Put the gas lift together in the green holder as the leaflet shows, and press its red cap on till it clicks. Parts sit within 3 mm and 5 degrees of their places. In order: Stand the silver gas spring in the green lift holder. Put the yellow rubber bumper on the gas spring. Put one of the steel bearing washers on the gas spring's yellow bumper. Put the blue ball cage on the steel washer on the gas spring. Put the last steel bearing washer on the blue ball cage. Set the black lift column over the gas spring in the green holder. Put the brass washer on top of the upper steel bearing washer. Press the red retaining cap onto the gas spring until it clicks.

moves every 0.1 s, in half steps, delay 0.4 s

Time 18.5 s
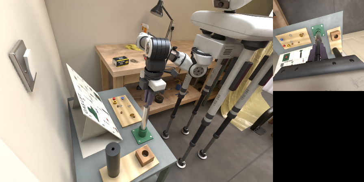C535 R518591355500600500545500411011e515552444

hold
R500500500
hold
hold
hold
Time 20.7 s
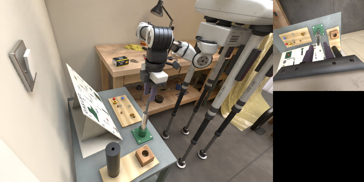C535 R518581355500600500545500411034e514537444

hold
hold
hold
R481500525500500500505
R461500551
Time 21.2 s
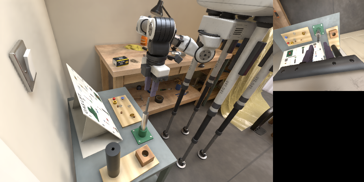C535 R518576355500600500545500411034e514532444

R445502573
R438504581
R435508584500506500500
R435514584500514500500
R436524582500524500500
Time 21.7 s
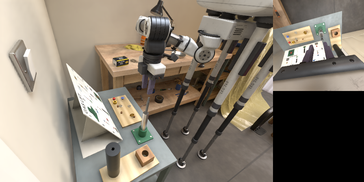C535 R514576361500600500545500411034e514532450

R438532581500528500500
R440542577500532500500
R445550573500536500500
R449558564500538500500
R454566559502538499500
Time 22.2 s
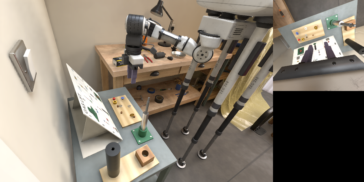C535 R497580382500600500536500407039e518537469

R461574551503536501500
R467582546501536502500
R471590537498536501500
R476596532500536500500
R482600522500534500500
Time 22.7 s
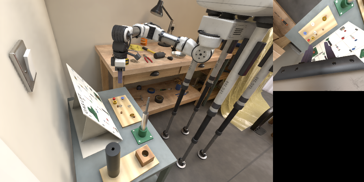C535 R483594401501600500504500400039e523544482

R488602515501530502500
R494594510501522502500
R498580505500514500500
R499560503
R498542501
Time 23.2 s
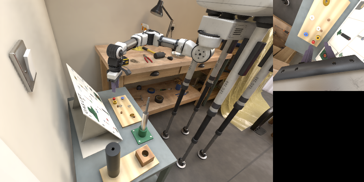C535 R476621411501600500468500405039e525558486

R500522500
R500508500
hold
hold
hold
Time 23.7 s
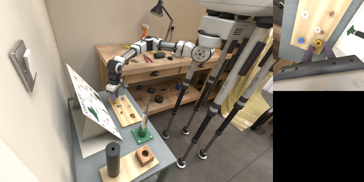C535 R475638412501600500460500408039e525565486

hold
hold
R502510499
R501518497
R501522497
R500516500
R500510500
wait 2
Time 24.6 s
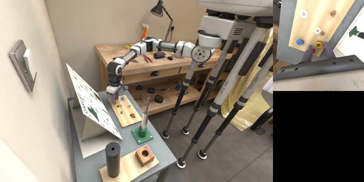C535 R475641412500600500460500408039e525567485

R500500500500500500461
hold
hold
hold
hold
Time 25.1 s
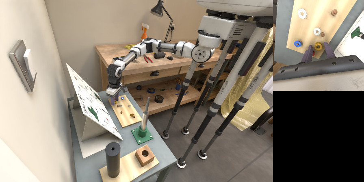C535 R475643412500600500460500408039e525568485

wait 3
R500472500
R500442500
R502418499500496500500e503466510
R504406498500490500500
R506398495500482500500
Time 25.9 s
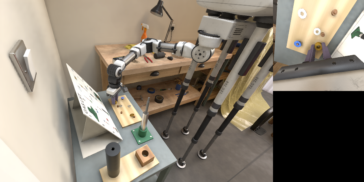C535 R475643412501600500460500408023e525568485

R508394489500476500500
R513396482500472500500
R517398476502470499500
R524402468502468499500
R529406461500466500500
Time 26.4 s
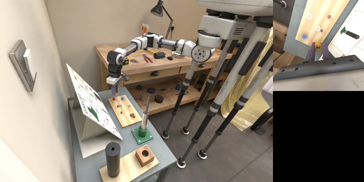C535 R476622411500600500467499406023e525557487

R536412455499466498500
R540418451499466498500
R545428442500466500500
R549436433500466500500
R556446425500468500500
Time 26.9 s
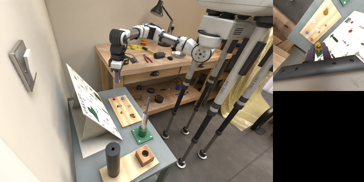C535 R481595404499600500495500400023e524543483

R559456421500470500500
R561466420500472500500
R561476418500476500500
R563484417500484500500
R562490419499490498500
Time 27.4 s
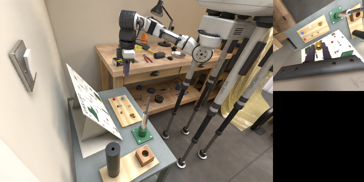C535 R494576387500600500526500403023e520534472

R554496426
R546502436
R533514454
R519522475
R506516490
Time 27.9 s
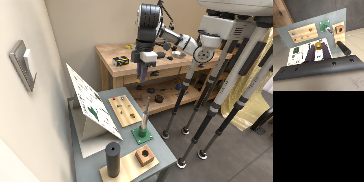C535 R510570366500600500544500410023e516529454

hold
hold
R500500500
hold
hold
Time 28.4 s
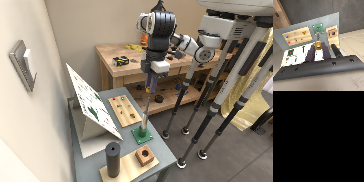C535 R518573355500600500544500410023e514529444

hold
R503512501
R505524502
R506530504
R504530503
R503530501
R500530500
R500530500
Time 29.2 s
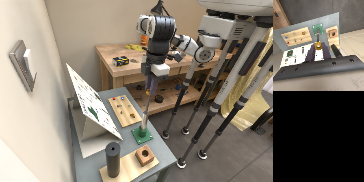C535 R518576355500600500544500410023e514530445

R500528500
R500526500
R500524500
R500514500
hold
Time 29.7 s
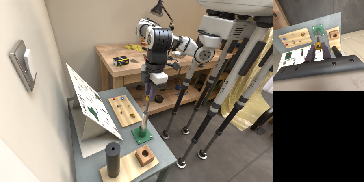C535 R519584356500600500544500410023e513534446

hold
hold
R499520503
R499542503
R500556500
